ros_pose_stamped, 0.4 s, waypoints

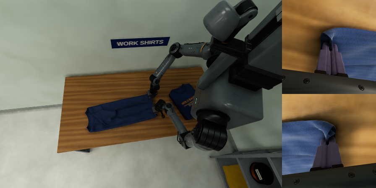R 339 -155 48, 4 3 -100, -81 -59 -5, 4. L 239 -16 47, 4 3 -100, 81 59 5, 4. Base. Camera 310 450 1271, 10 -44 -89, -93 -36 8
right_pose: {position: {x: 0.3386, y: -0.1546, z: 0.0478}, orientation: {x: -0.891, y: 0.454, z: -0.012, w: 0.024}}
right_gripper: {position: 0.0037}
left_pose: {position: {x: 0.2394, y: -0.0164, z: 0.0472}, orientation: {x: 0.453, y: 0.891, z: 0.023, w: 0.013}}
left_gripper: {position: 0.0039}
base: {forward: 0.0000, left: 0.0000, turn_left: 0.000}

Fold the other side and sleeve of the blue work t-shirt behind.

right_pose: {position: {x: 0.3360, y: -0.1555, z: 0.0370}, orientation: {x: -0.891, y: 0.453, z: -0.012, w: 0.024}}
right_gripper: {position: 0.0010}
left_pose: {position: {x: 0.2372, y: -0.0178, z: 0.0369}, orientation: {x: 0.453, y: 0.891, z: 0.023, w: 0.013}}
left_gripper: {position: 0.0012}
